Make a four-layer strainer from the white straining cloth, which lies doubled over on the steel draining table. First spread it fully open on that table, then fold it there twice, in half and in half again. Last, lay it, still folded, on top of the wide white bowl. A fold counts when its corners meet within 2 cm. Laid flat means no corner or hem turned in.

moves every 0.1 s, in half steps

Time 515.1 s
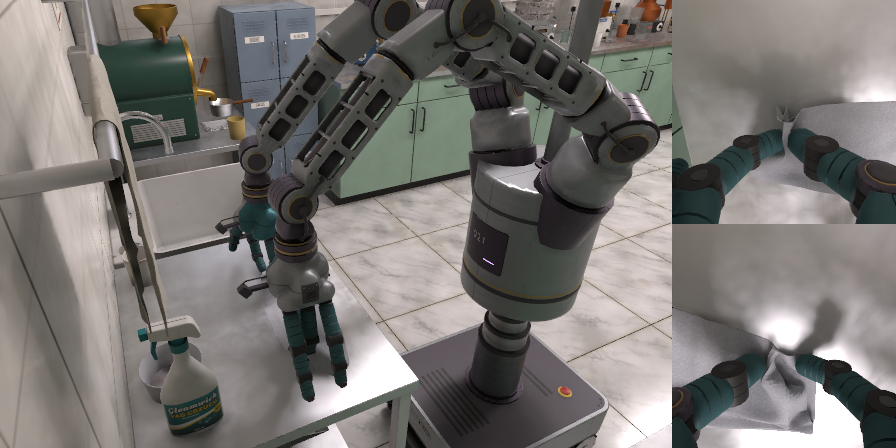C531 R451701524498600503445497583032t500465731i537645721m500525734r463646721e530534540 L482691444501600497460503592000t500518732i537364728m500490735r463375732e559531484

R499500507i500509494m500501501r500509494
R500500506i500509494m500502501r500509494
Rt500499501i500507495r500507495
R502500501i500505496r500505496
Ri500504497
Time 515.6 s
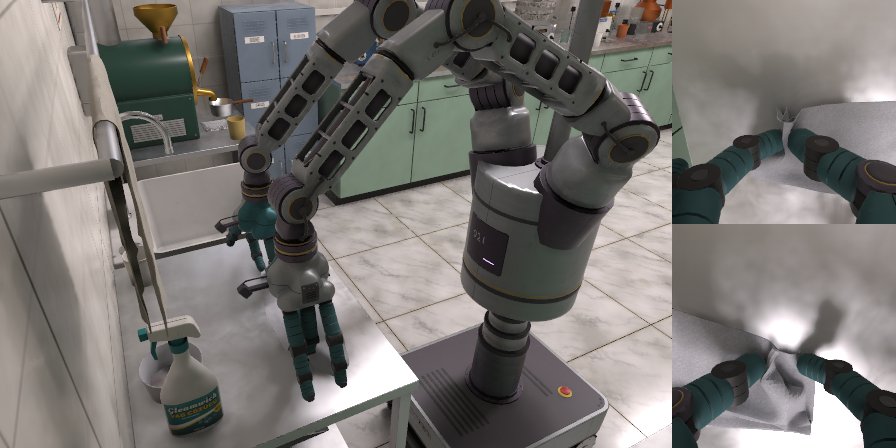C531 R451701524498600502445497584034t500465731i537657713m500527735r463657713e530534540 L482691444501600497460503592000t500518732i537364728m500490735r463375732e559531484

Ri500503497r500503497
Ri500502498r500502498
Rr500502498
Ri500502499
Rr500501499
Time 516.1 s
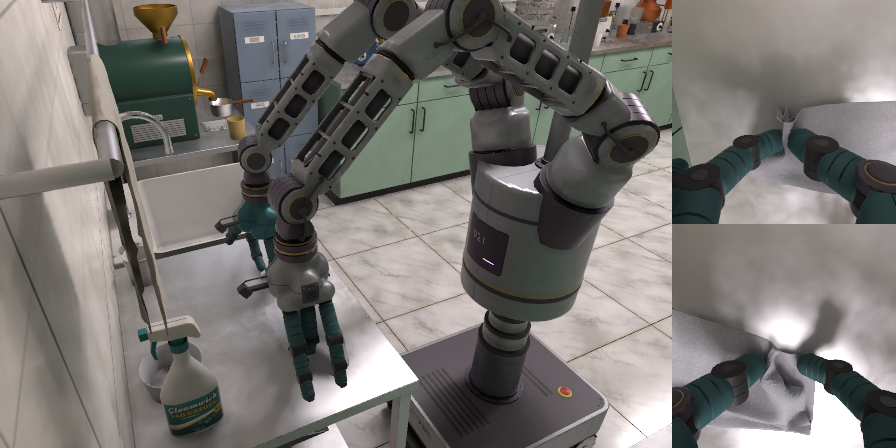C531 R451701524498600502445497584034t500465731i537661709m500527735r463660710e530534541 L482691445501600497460503592000t500518732i537364728m500490735r463375732e559532484

Rr500501499
R502500501i500501499
R502494501
R502486501
R503478500
R503472500i500505495m500507500r500504497
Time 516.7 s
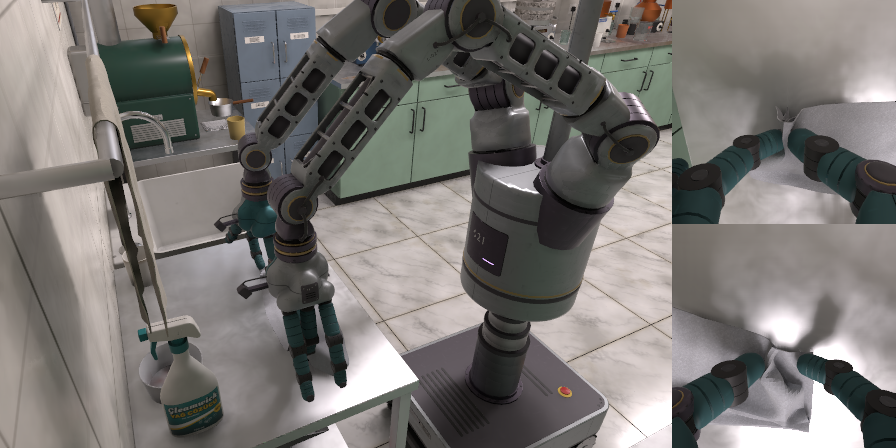C531 R450699524498600503445497583034t500464732i537660711m500527735r463661709e531533541 L482692444501600497460503592000t500518732i537364728m500490735r463375732e559531484

R503468500t500496500m500510500
R502466501
R503464500t500497500i500506495
R503466500
R503478500i500504496
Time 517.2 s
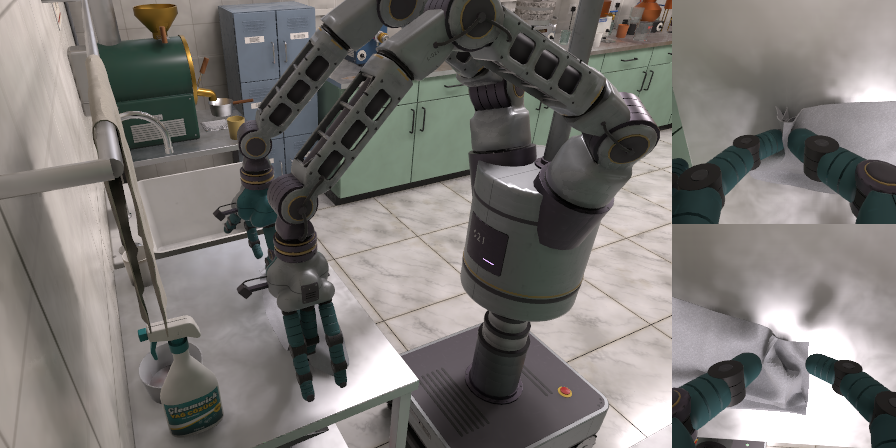C531 R451691524498600503445496583047t500461732i537664707m500536735r463665706e534528542 L482691445501600497460503592000t500518732i537364728m500490735r463375732e559531484

Ri500500499
hold
hold
Ri500501500
hold
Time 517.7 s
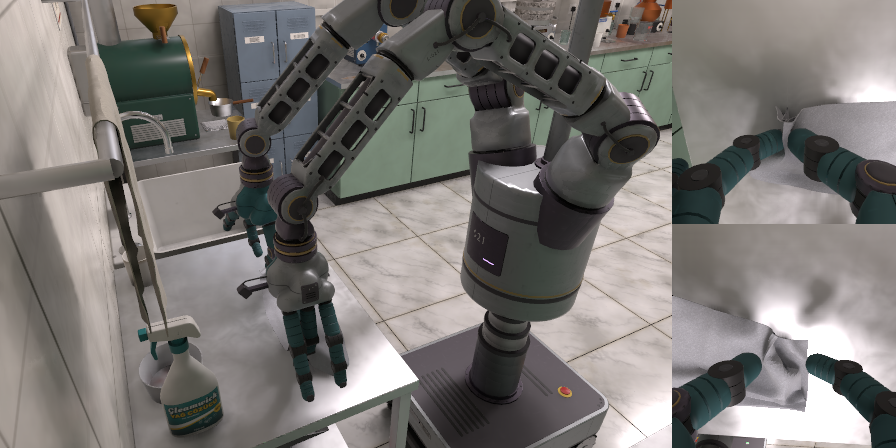C531 R451690524498600503445496583048t500461732i537665706m500536735r463665706e534528542 L482692444501600497460503592000t500518732i537364728m500490735r463375732e559531484

R500496500
hold
hold
hold
hold
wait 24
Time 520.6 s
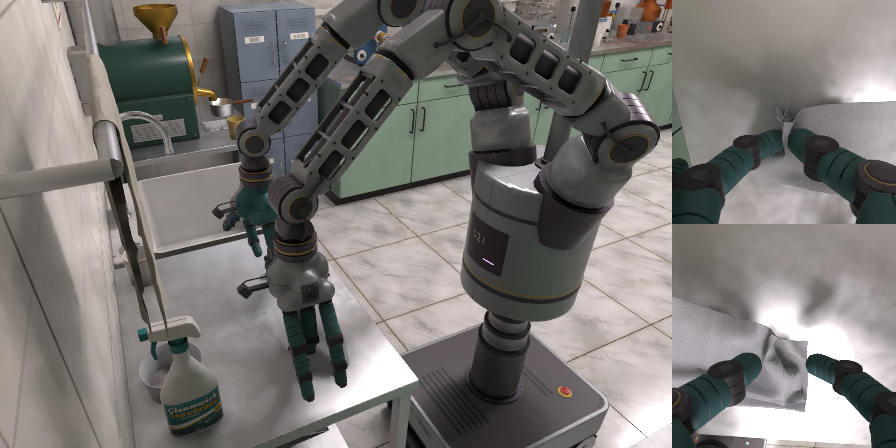C531 R450690524498600503445496583048t500461732i537664706m500536735r463665706e534528542 L482691445501600497460503592000t500518732i537364728m500490735r463375732e559531484

R521500473500504500500t500502500m500498500
R539504446500508500500m500497499r500499501
R547510437502510501500t500508498i500496503m500486496r500495504
R539512449502508501500t500501500i500499500m500499500r500499500
R526514467500504500500t500508498i500498502m500490497r500497503
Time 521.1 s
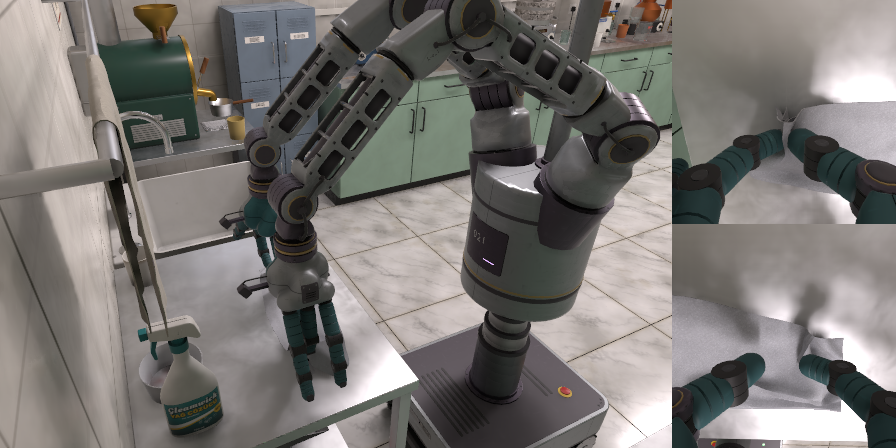C531 R458692513498600504451496587035t500465731i537661709m500528732r463661709e539529534 L482691445501600497460503592000t500518732i537364728m500490735r463375732e559531484

R513516482t500499501i500503497m500505502r500503497
R507522492
R503524500r500501499
R502520501i500506494r500504496
R502516501i500506494r500504496 L502496501
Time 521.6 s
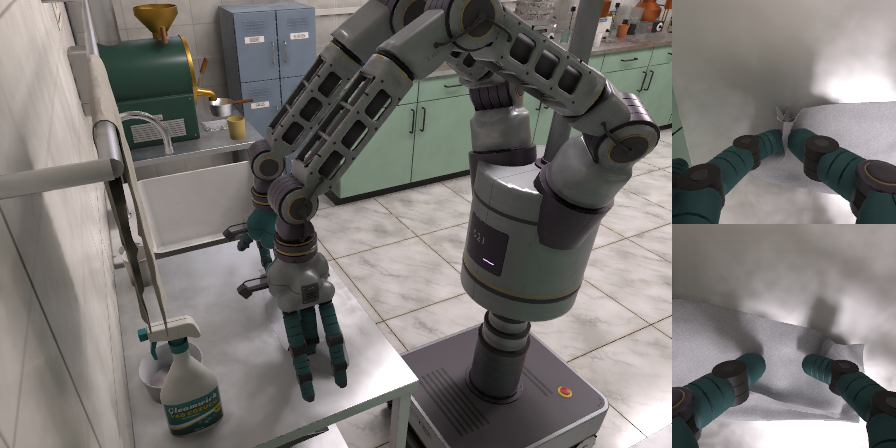C531 R459699511498600504451496587039t500465732i537658712m500532734r463660711e538532531 L482692444501600497460503592000t500518732i537364728m500490735r463375732e559531484

R503512500r500506495
R503508500i500506494r500504496
R502502501i500506494r500506494
R503502503r500505495
Rr500504496
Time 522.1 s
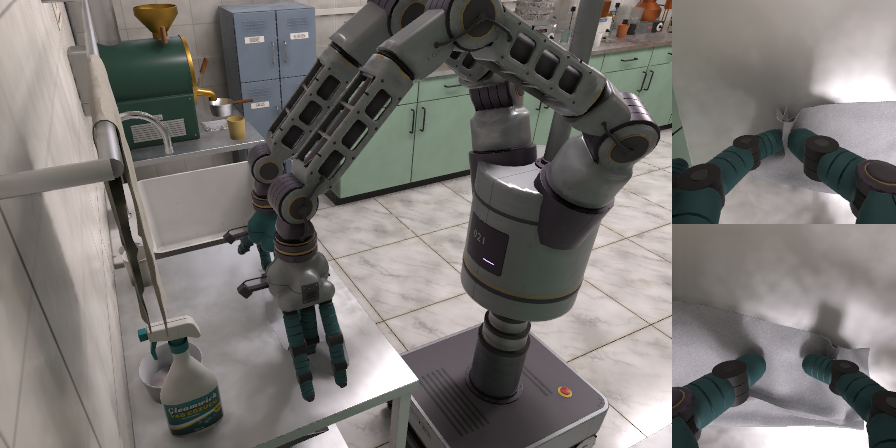C531 R460701511499600503451497587039t500465731i537658712m500533734r463659712e537534532 L482691445501600497460503592000t500518732i537364728m500490735r463375732e559532484

Ri500507494r500504496
Rr500504496
Rt500498501r500504496
Rt500502501m500497501r500507494
Rt500504500m500496500
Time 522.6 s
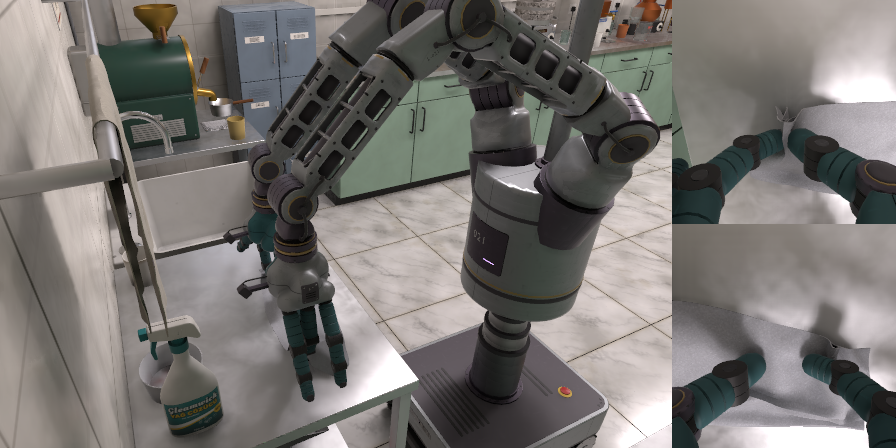C531 R460701511499600502451497587038t500466731i537664707m500532734r463657713e536533532 L482691445501600497460503592000t500518732i537364728m500490735r463375732e559532484

Rm500495500
Rt500504500m500494500
Rt500504501
Rm500495500
Rt500504501m500495500
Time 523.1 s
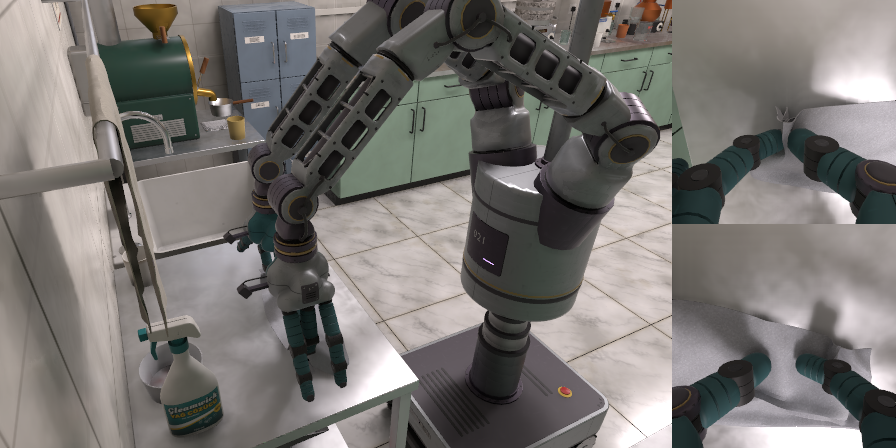C531 R460701510499600502451497587025t500472732i537665706m500525735r463664707e536533532 L482691444501600497460503592000t500518732i537364728m500490735r463375732e559532484

Rt500504500m500495500
Rt500505500m500495500
Rt500505500m500495500
Rt500504500m500495500
Rt500504501m500495500
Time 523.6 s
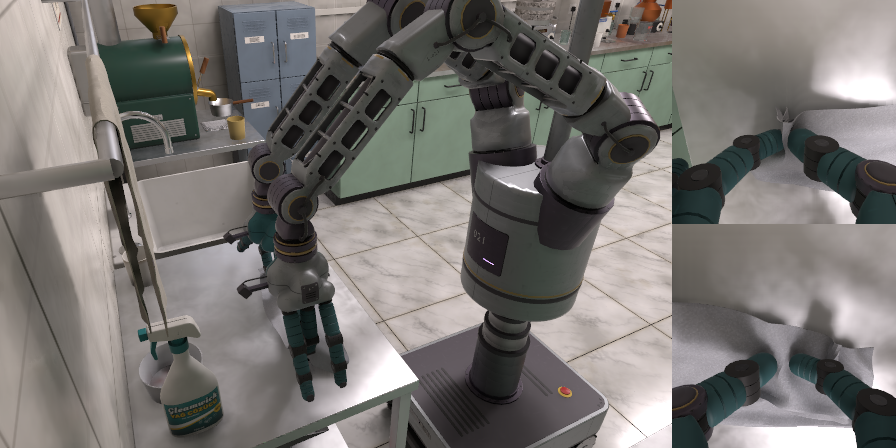C531 R460701510499600502451497587011t500478731i537665706m500517735r463664707e536533532 L482691444501600497460503592000t500518732i537364728m500490735r463375732e559532484

Rt500504501m500494500
Rt500504501m500494500
Rt500505500m500494500
Rt500505500m500494500
Rt500501500m500494500
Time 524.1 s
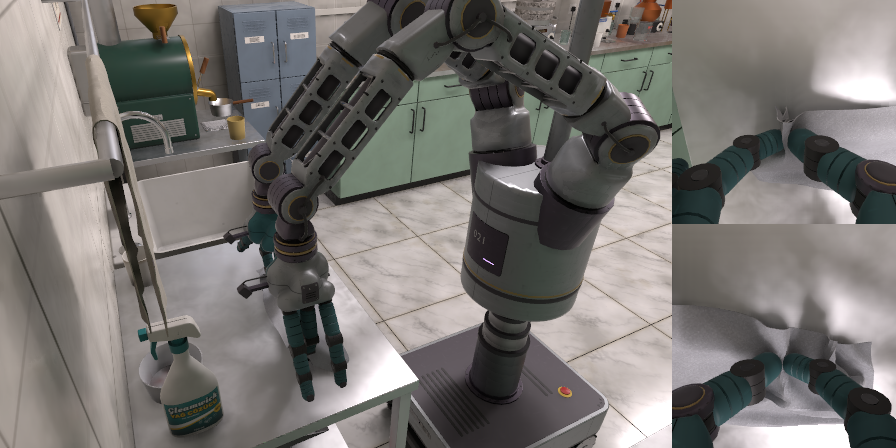C531 R460700510499600502451497587000t500483732i537665706m500511736r463664707e537533532 L482691445501600497460503592000t500519732i537364728m500490735r463375732e559532484

Rt500504498i500499501m500493497r500499500
Rt500509497i500494505m500487494r500495504
Rt500513495i500488510m500482491r500490508
Ri500489509r500490508
R502504501i500490508r500490508
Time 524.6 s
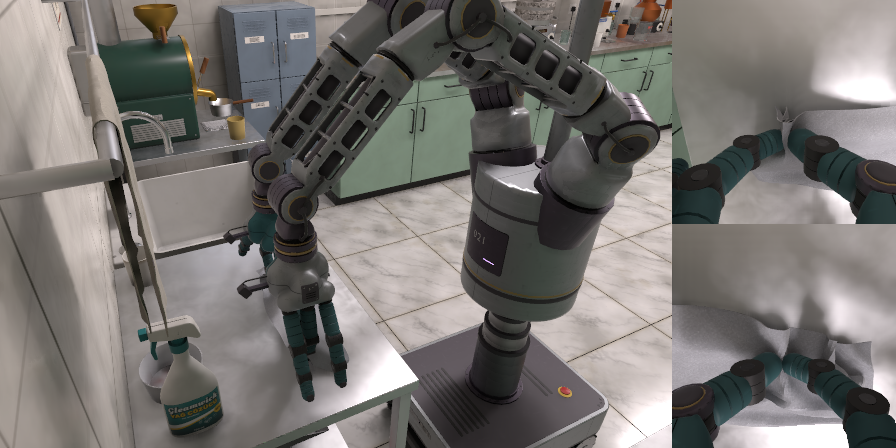C531 R460700510499600502451497587000t500483732i537653716m500510736r463654715e537533532 L482691445501600497460503592000t500519732i537364728m500490735r463375732e559532484

R503504500i500490507r500490507
R504502498i500489507r500489507
R505502497i500489507r500489507
R507504495i500489507r500489507
R507502495i500489506r500489506
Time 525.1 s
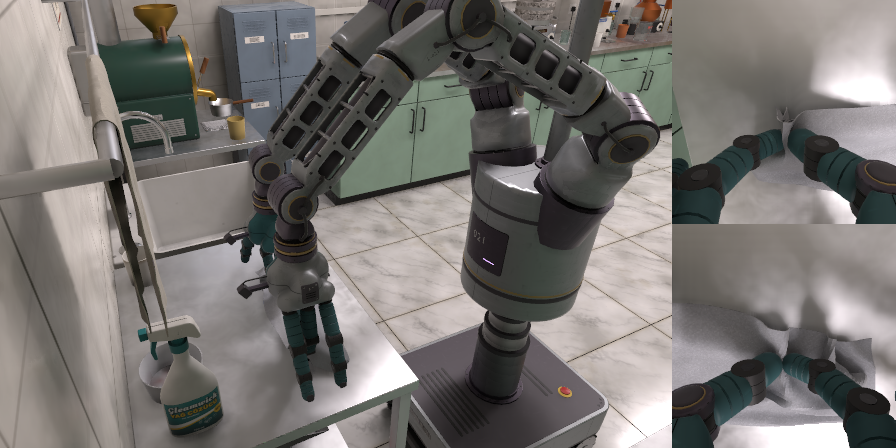C531 R460700509498600503451497587000t500483732i537637727m500510736r463638726e537534531 L482691444501600497460503592000t500518732i537364728m500490735r463375732e559532484

R505502497r500489506
R505502497i500495502r500491504
R505502497i500495502r500492504
R507502495i500494502
R507502498i500494502
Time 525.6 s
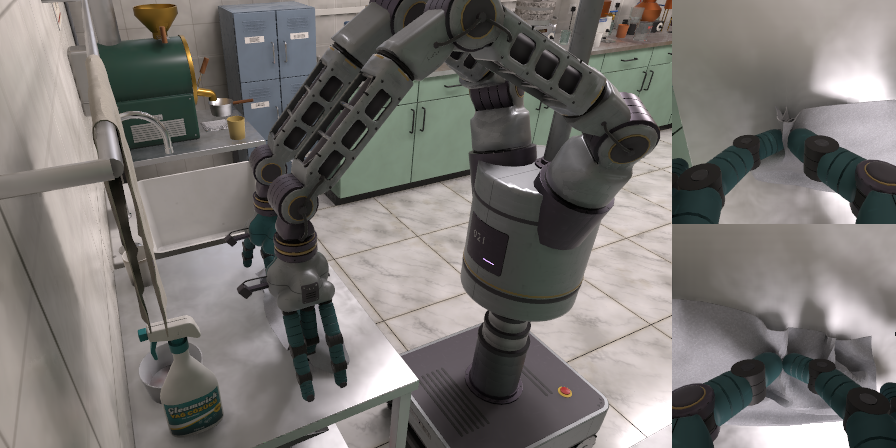C531 R461700508498600503451497587000t500483732i537626731m500510736r463625732e538534530 L482691444501600497460503592000t500518732i537364728m500490735r463375732e559532484

R507502498
R505502497
R507502495
R507502495
R505502497
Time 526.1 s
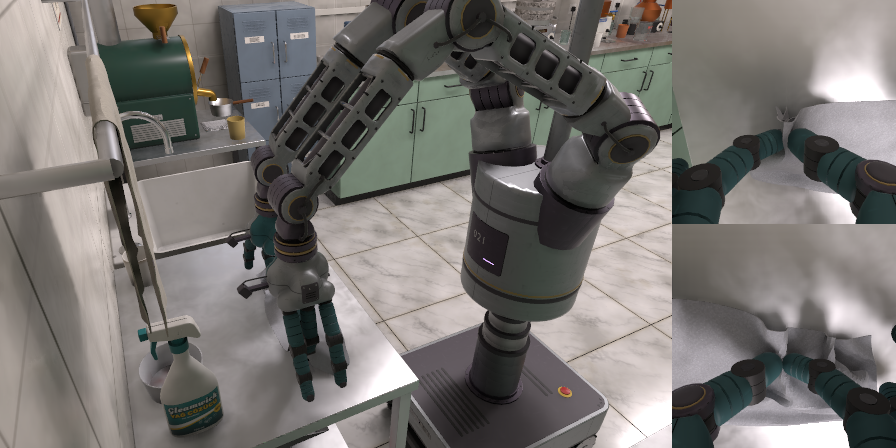C531 R462700507498600503451497587000t500483732i537624732m500510736r463624732e538534529 L482691444501600497460503592000t500518732i537364728m500490735r463375732e559532484

hold
hold
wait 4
R504496501
R504488501
R504476501 L504494501
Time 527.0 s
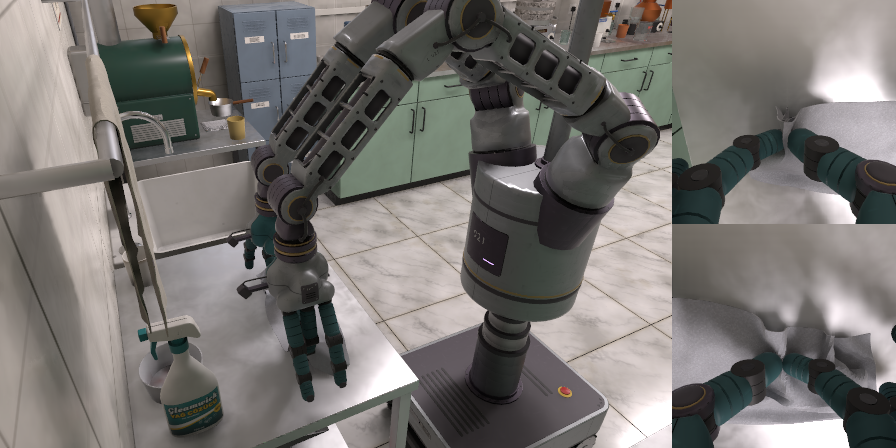C531 R462700506498600503451497587000t500483732i537624732m500510736r463624732e539533529 L482692444501600497460503592000t500518732i537364728m500490735r463375732e559532484

R504464501 L509490505
R507456504 L518482510
R513452506 L525474514
R516448509 L531466516
R519448509 L535464520
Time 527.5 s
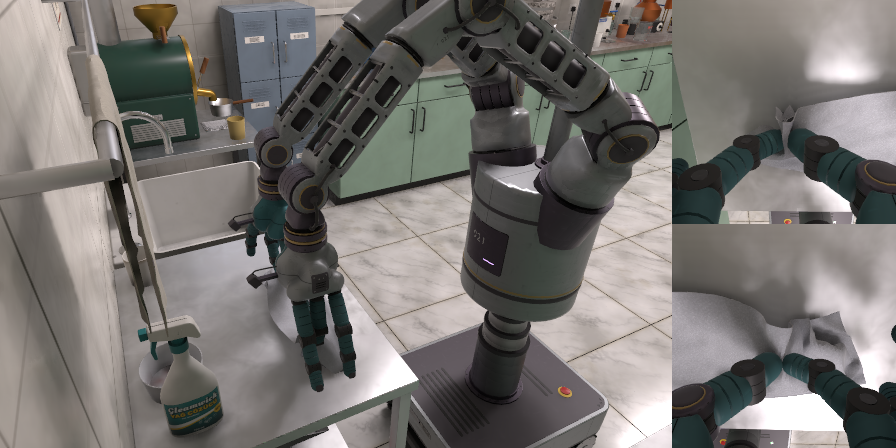C531 R465688507498600503451497587000t500483732i537624732m500510736r463624732e544525532 L487686447501600497460503592000t500518732i537364728m500490735r463375732e563525485

R519452511 L535464520
R524456513 L535466520
R528456516 L538466520
R531456519 L543464521
R536458523 L544460525
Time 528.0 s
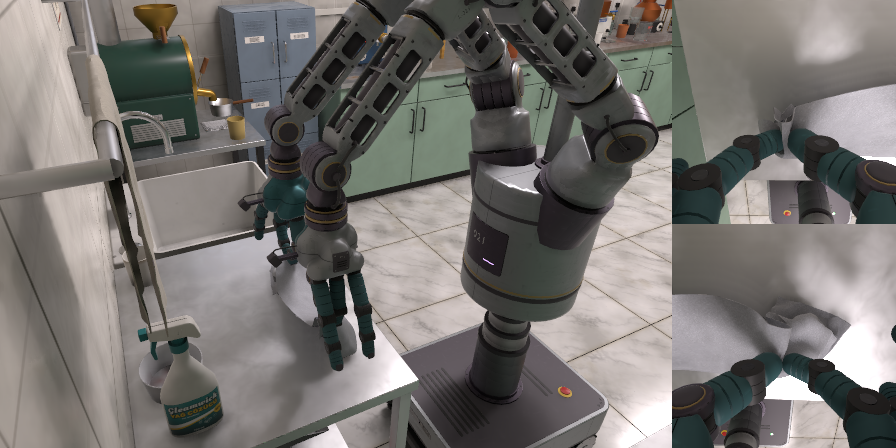C531 R471677511497600502451497587000t500483732i537624732m500510736r463624732e551515536 L497678452500600497460503592000t500518732i537364728m500490735r463375732e571514489

R539458526 L546456527
R543460527 L550456528
R539464526 L547462525
R524478515 L529476515
hold
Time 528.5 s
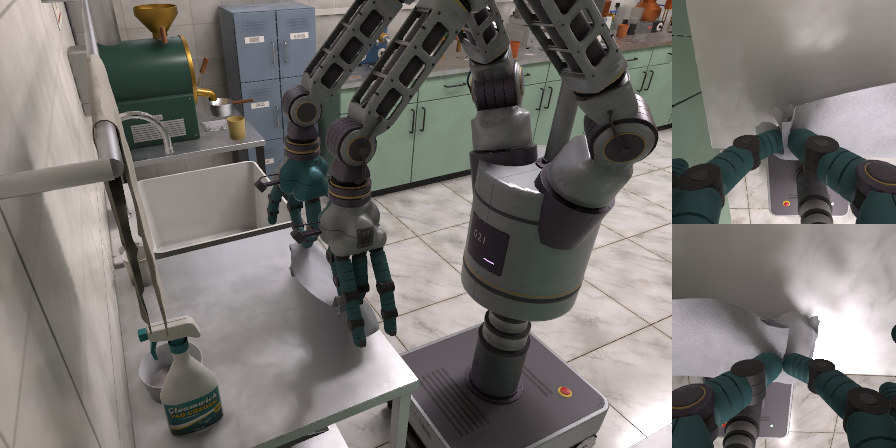C531 R480669517497600502451497587000t500483732i537624732m500510736r463624732e558505542 L507669458500600496460503592000t500518732i537364728m500490735r463375732e581504493

hold
hold
hold
hold
R503494503 L505494504
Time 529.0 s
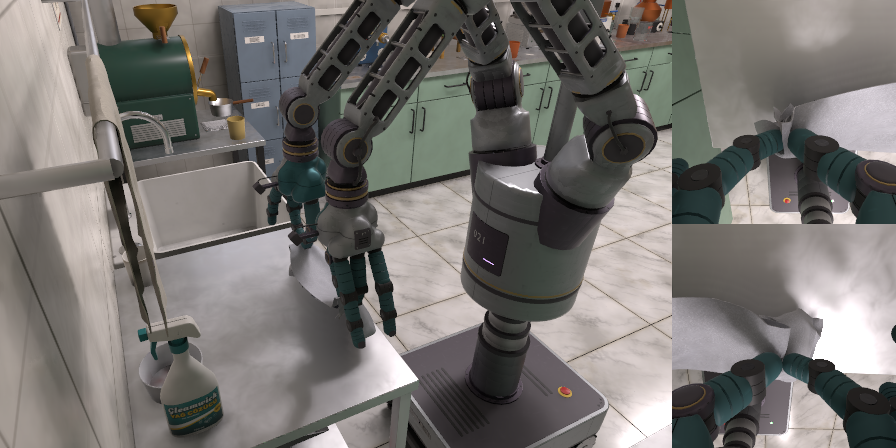C531 R479670517498600503451496587000t500483732i537624732m500510736r463624732e558505541 L507669458501600497460503592000t500518732i537364728m500490735r463375732e581504493

hold
R502496501 L503496503
hold
hold
hold
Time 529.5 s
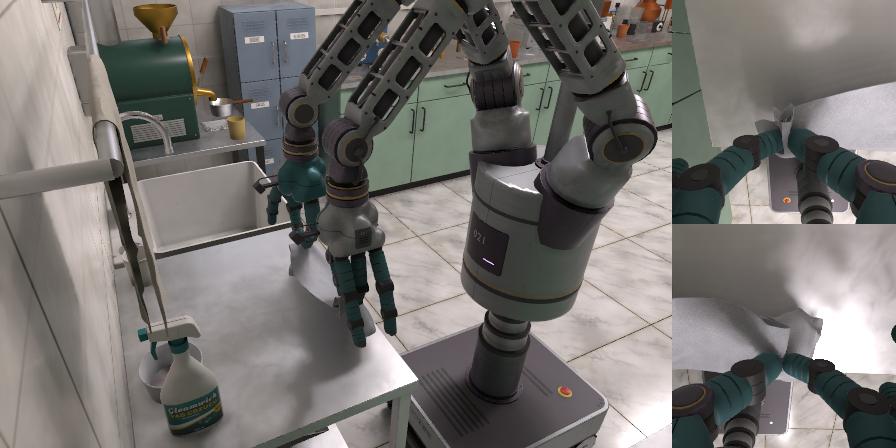C531 R479669517498600503451496587000t500483732i537624732m500510736r463624732e558505541 L507669458501600497460504592000t500518732i537364728m500490735r463375732e581504493

hold
hold
hold
hold
hold
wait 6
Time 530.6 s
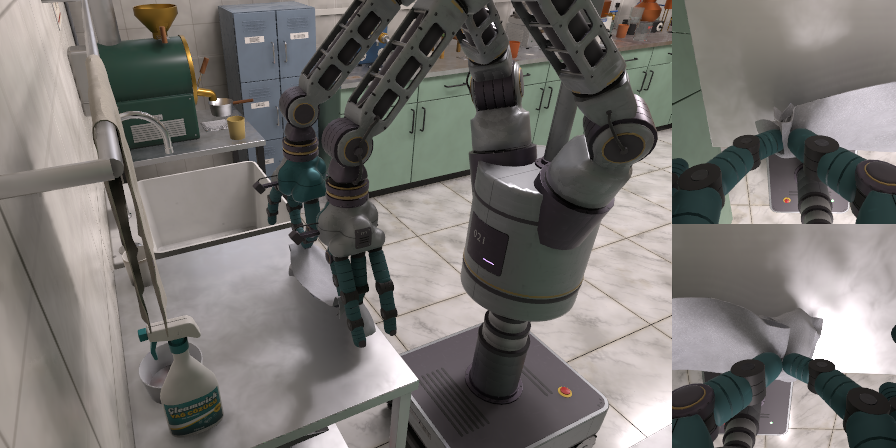C531 R479669517498600503451496587000t500483732i537624732m500510736r463624732e558505541 L507669458501600497460504592000t500518732i537364728m500490735r463375732e581504493

R491498492 L491498492
R479500484 L478502483
R473506476 L473506476
R473510474 L473510474
R475512473 L477510472
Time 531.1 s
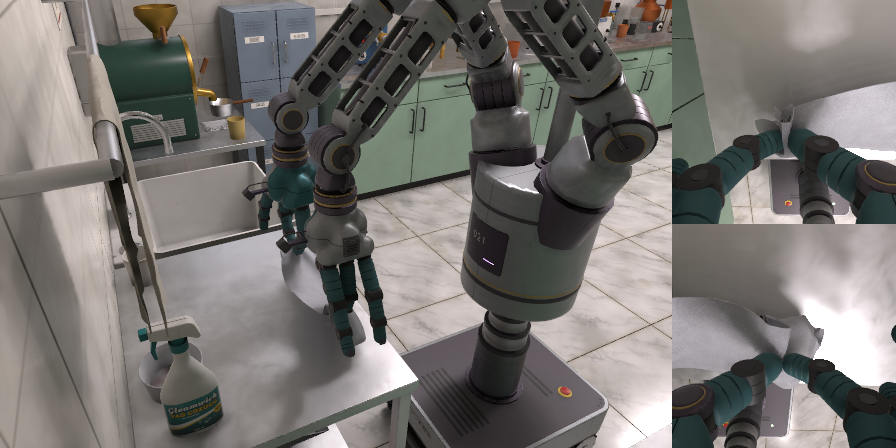C531 R473671511499600504451496587000t500483732i537624732m500510736r463624732e555510538 L501671453502600497460504592000t500518732i537365728m500490735r463375732e577508491

R477510472 L478512470
R479516466 L479514466
R479522460 L479520458
R480528453 L481528452
R482530447 L483532446
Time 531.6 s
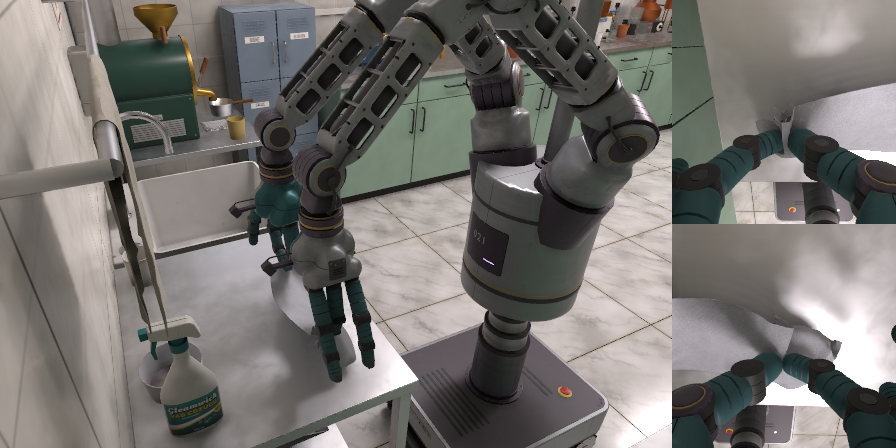C531 R467678501499600504451496587000t500483732i537624732m500510736r463624732e550519531 L495678442502600497460504592000t500518732i537365728m500490735r463375732e570516484

R491532447 L492532445
R496532449 L498530445
R502532449 L503530444
R505532446 L506532444
R509532444 L510532443
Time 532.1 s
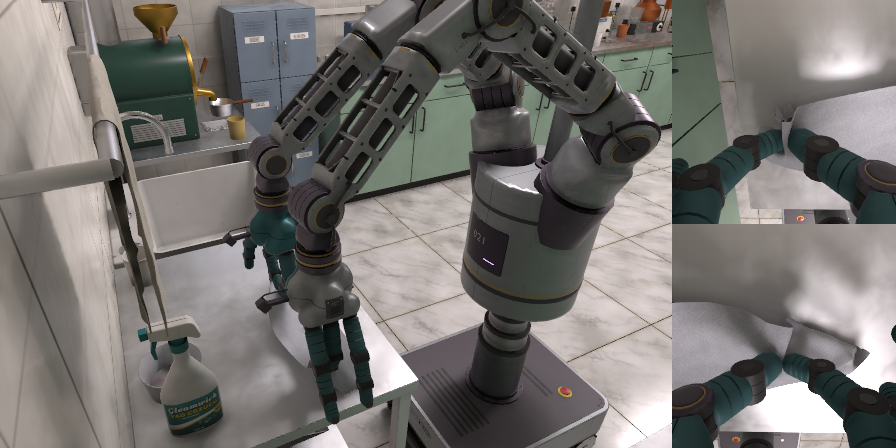C531 R466687486499600504451496587000t500483732i537624732m500510736r463624732e548530522 L494687427502600497461503592000t500518732i537365728m500490735r463375732e566526474

R512530444 L516530442
R519526448 L519522445
R523520449e512534465 L523518449
R526516451 L526516451
R526514451 L526516451
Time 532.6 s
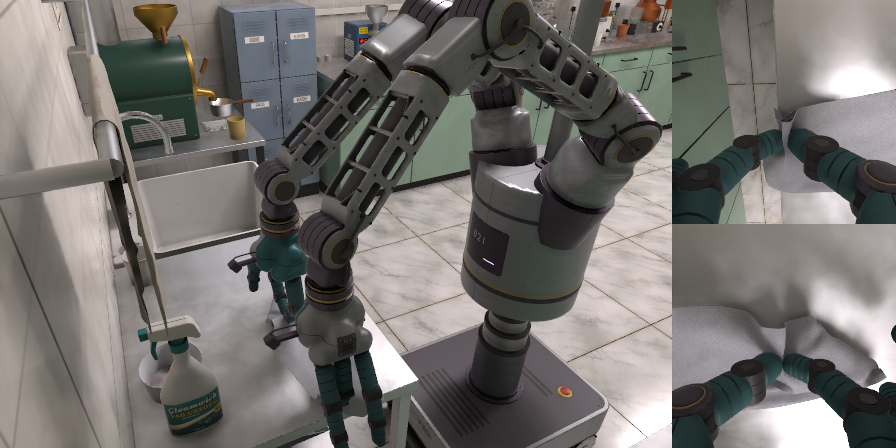C531 R471694472499600504451496587000t500483732i537624732m500510736r463624732e551539513 L499694412501600497461503592000t500518732i537365728m500490735r463375732e566531464

R524514454 L525514453
R525514453 L525512453
R525512453 L526510451
R526508451 L526508451
R525506453 L528506450
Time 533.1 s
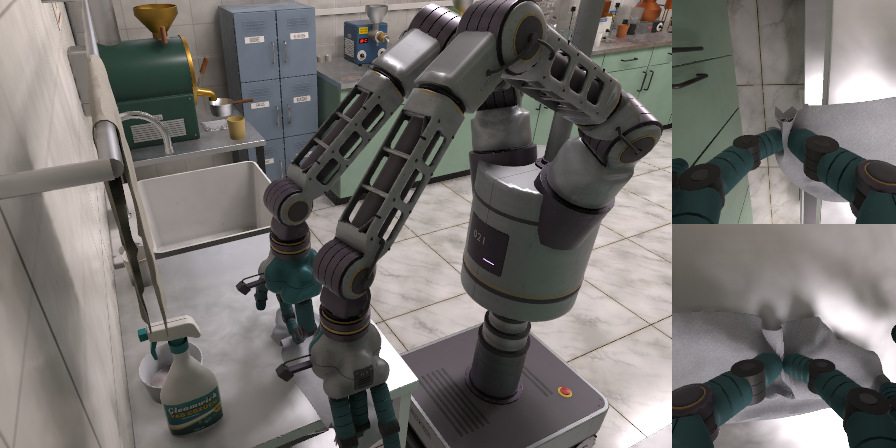C531 R478698458499600504451496587000t500483732i537624732m500510736r463624732e555545507 L506698399501600497461503592000t500518732i537365728m500490735r463375732e568535456

R522504456 L524502454
R515500473 L516498472497500500500
hold
hold
hold
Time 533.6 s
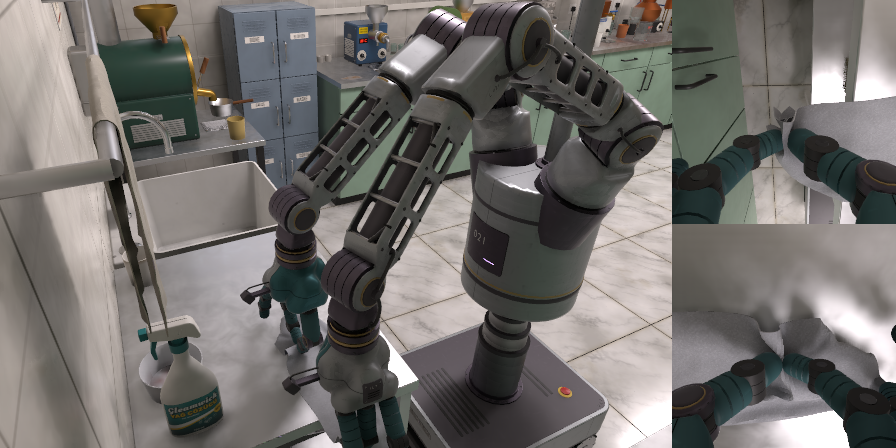C531 R480699453498600503451496587000t500483732i537624732m500510736r463624732e557547504 L508699393501600497461503592000t500518732i537365728m500490735r463375732e570536452

R500498503 L502496501
hold
L499498502
L497498503
hold
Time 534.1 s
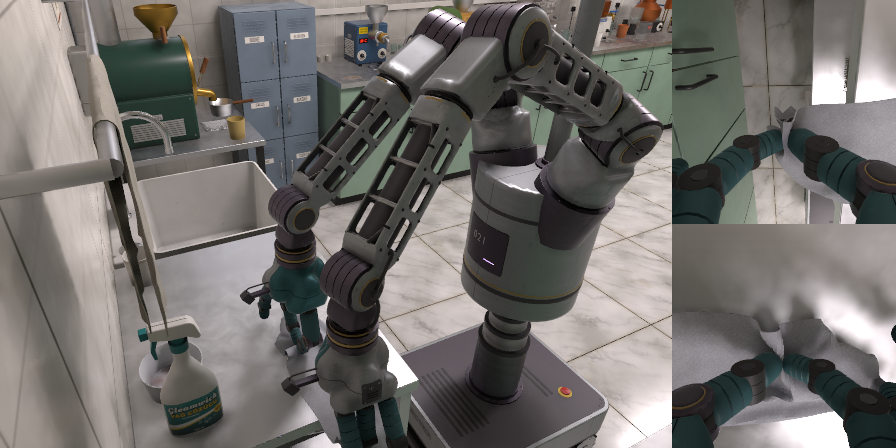C531 R480699453498600503451496587000t500483732i537624732m500510736r463624732e557547504 L508699393501600496461504592000t500518732i537365728m500490735r463375732e570536452

L502496501
hold
hold
hold
hold
L500496503
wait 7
Lt500490496i500493495m500514493r500498499
Lt500500498i500490493m500501497r500483491
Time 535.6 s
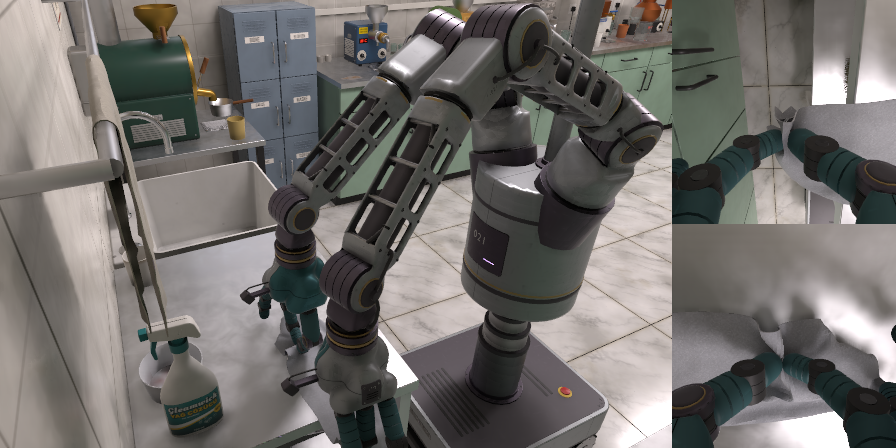C531 R480699453498600503451497587000t500483732i537624732m500510736r463624732e557547504 L508699393501600496461504592000t500518732i537365728m500490735r463375732e570536452

Lt500512499i500479485m500484499r500468480
Lt500517500i500469476m500478500r500471482
Lt500517501m500478501r500479485
Lt500509501i500483486m500488501r500488490
Li500494494m500496500
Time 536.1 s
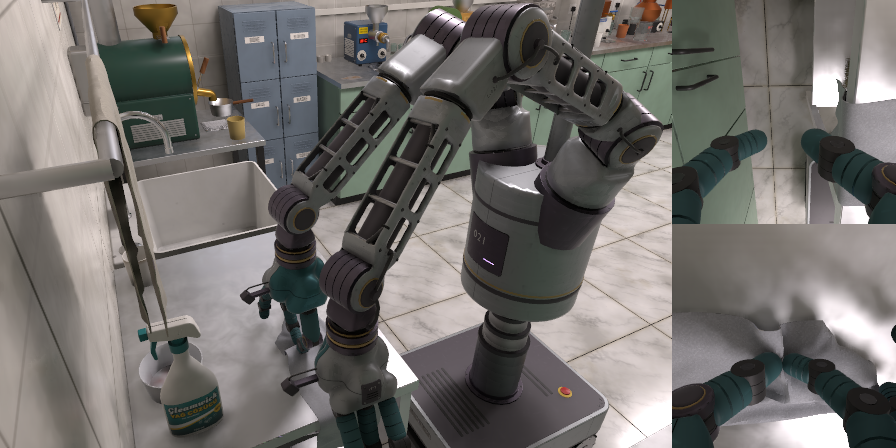C531 R480699453498600503451497587000t500483732i537624732m500510736r463624732e557547504 L508699393501600496461504592039t500535732i537339709m500468734r463340710e569536452

Li500497497
hold
hold
hold
hold
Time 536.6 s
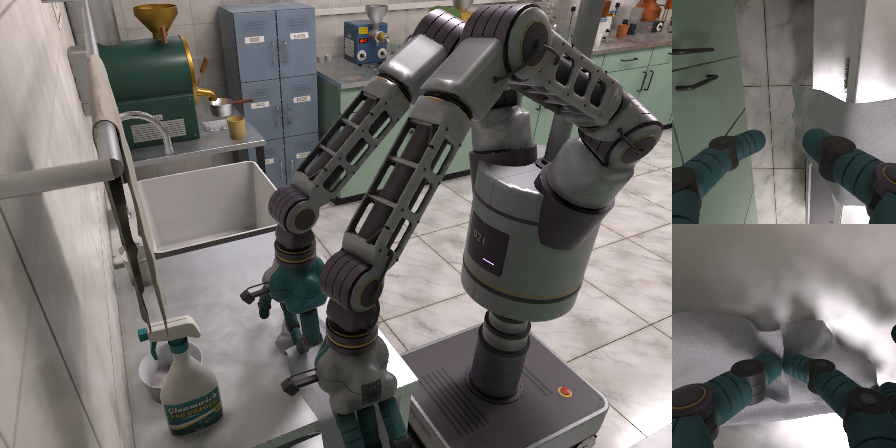C531 R480699453498600503451497587000t500483732i537624732m500510736r463624732e557547504 L508699393501600496461504592040t500535732i537336706m500467734r463336706e570536452

hold
hold
hold
hold
hold
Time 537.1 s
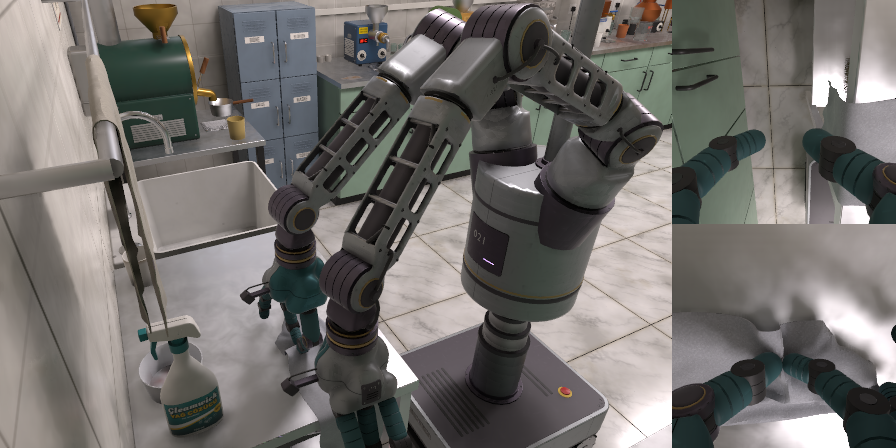C531 R480699453498600503451497587000t500483732i537624732m500510736r463624732e557547504 L508699393501600496461504592040t500535732i537336706m500467734r463336706e570536452

hold
L503492503
L503488500
L503478497
L505466494
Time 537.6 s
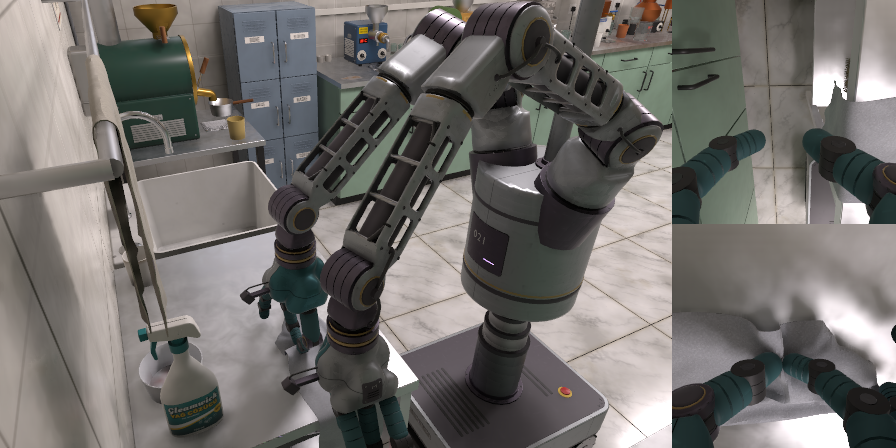C531 R480699453498600503451497587000t500483732i537624732m500510736r463624732e557547504 L508697392501600496461504592040t500535732i537336706m500467734r463336706e570535452

L507456492
L509452492
L513450498
L520448501501500498500
L529444506
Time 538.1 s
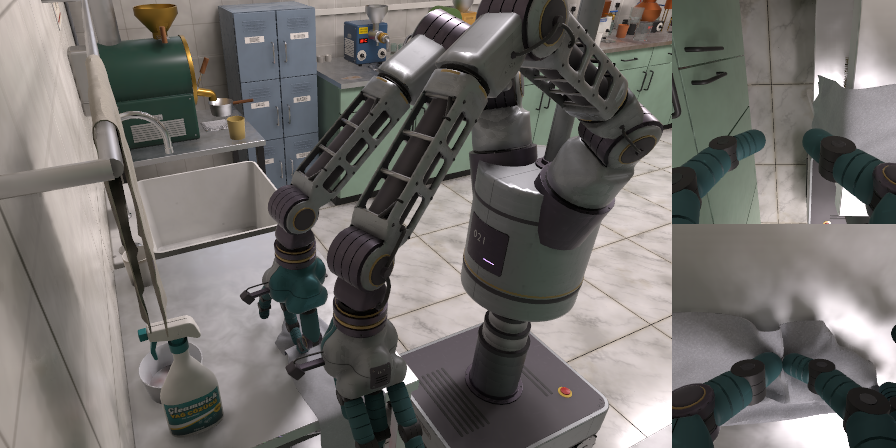C531 R480699453499600503451496587000t500483732i537624732m500510736r463624732e556547504 L511686391501600496461504592040t500535732i537336706m500467734r463336706e575527453

L537438509
L533446510e530468499
L518468507e514490493
Le495510493
hold
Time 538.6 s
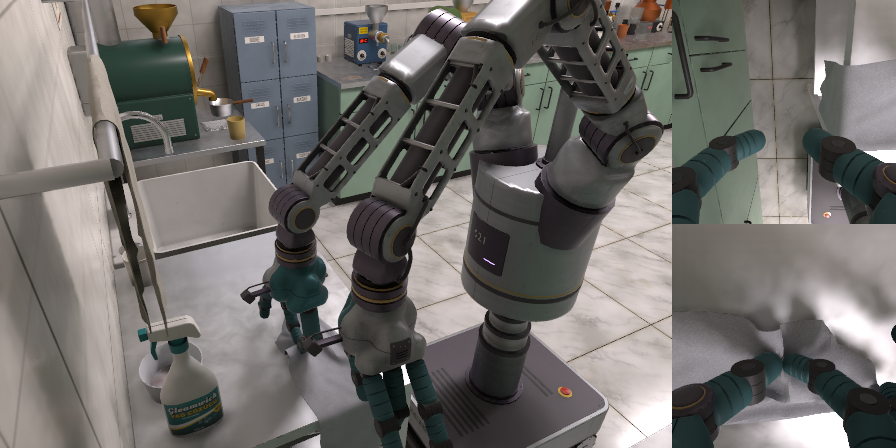C531 R480699453498600503451496587000t500483732i537624732m500510736r463624732e556547504 L517676392501600496461504592040t500535732i537336706m500467734r463336706e582519454

hold
hold
hold
L503492505
hold
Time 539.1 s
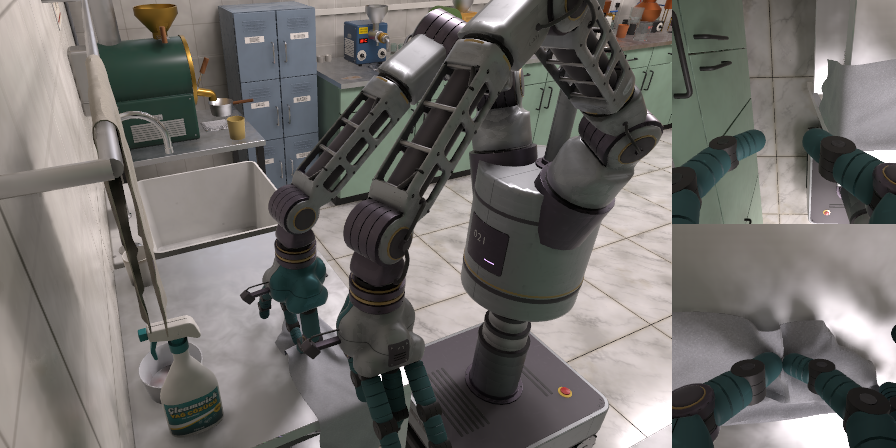C531 R480699453498600503451497587000t500483732i537624732m500510736r463624732e557547504 L517676392501600497461503592040t500535732i537336706m500467734r463336706e582519454

hold
hold
hold
hold
hold
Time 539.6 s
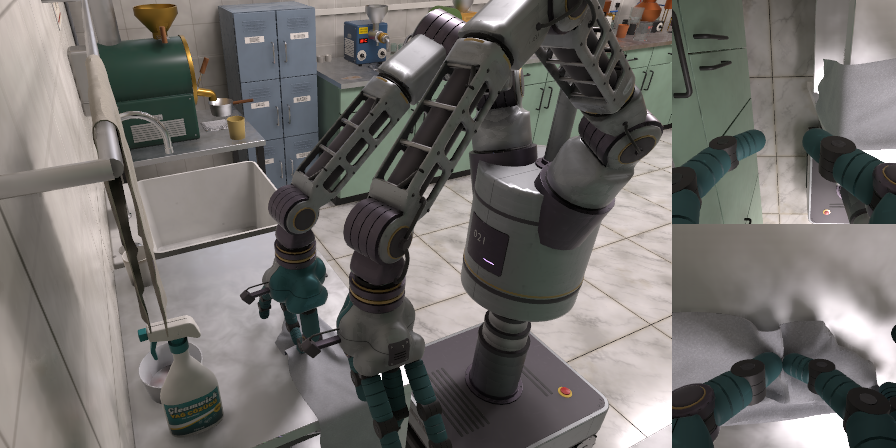C531 R480699453498600503451497587000t500483732i537624732m500510736r463624732e556547504 L517676392502600497461504592040t500535732i537336706m500467734r463336706e582519454

hold
hold
hold
hold
hold
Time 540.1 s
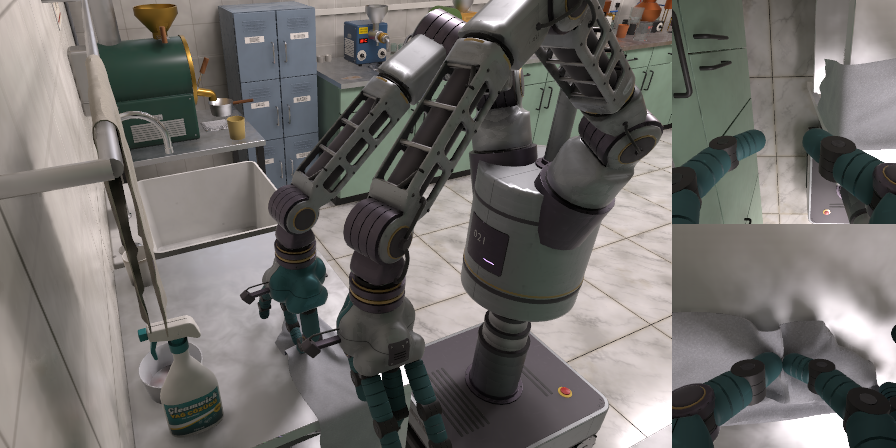C531 R480699453498600503451497587000t500483732i537624732m500510736r463624732e556547504 L517676392501600497461503592040t500535732i537336706m500467734r463336706e582519454

hold
hold
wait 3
Lt500501500
Lt500512504i500507506m500488504r500506506
Lt500537508i500521516m500461507r500521516
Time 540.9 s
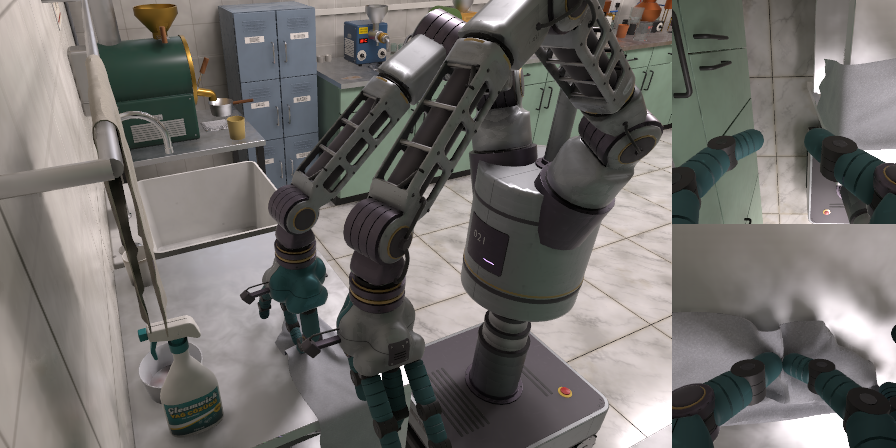C531 R480699453498600503451497587000t500483732i537624732m500510736r463624732e556547504 L517676392501600497461503592052t500541734i537339709m500461737r463338709e582519454

Lt500565505i500535523m500447506r500536523
Lt500566498i500539522m500441500r500533520
Lt500551493i500528514m500453494r500526513
Lt500528493i500515506m500469493r500516507
Lt500511496r500509503
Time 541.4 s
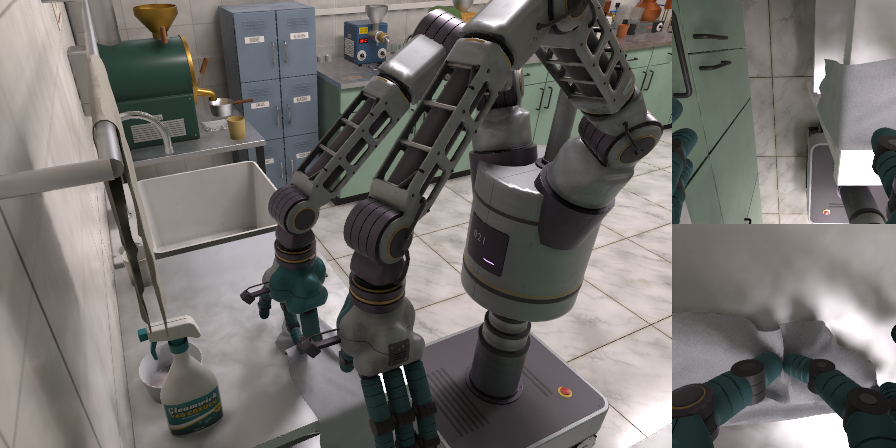C531 R480699453498600503451497587000t500483732i537624732m500510736r463624732e556547504 L517676392501600497461503592199t500615734i537382734m500387736r463381734e582519454

Lt500507497
hold
hold
R498490511 Lt500498499i500502500m500501499r500503500
R496484523 Lt500491500i500508500m500507499r500508500
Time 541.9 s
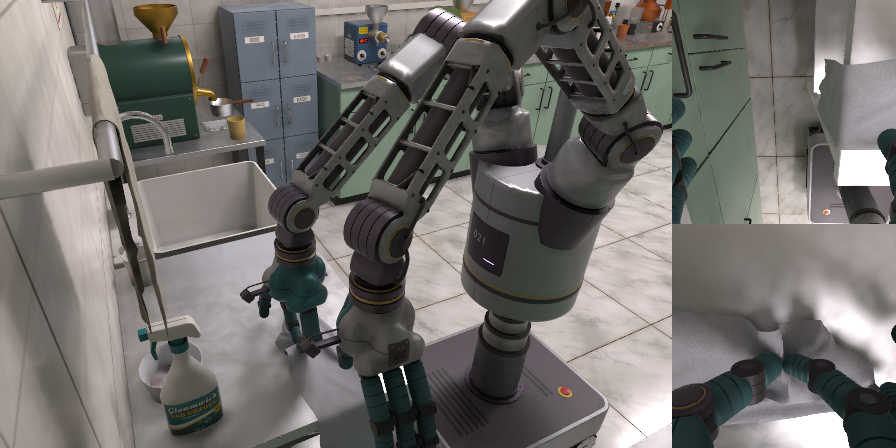C531 R480698455498600503451496587000t500483732i537624732m500510736r463624732e556547505 L517676392502600497461503592202t500617732i537385735m500385735r463385735e582519454

R492480530 Lt500488500i500512500m500511500r500512500
R491482532 Lt500489500i500511500m500511500r500512500
R490488533 Lt500492500i500511500m500512500r500511500
R491494535 L500496506t500494500i500511500m500511500r500511500
R490496539 L498494509t500494500i500511500m500511500r500511500
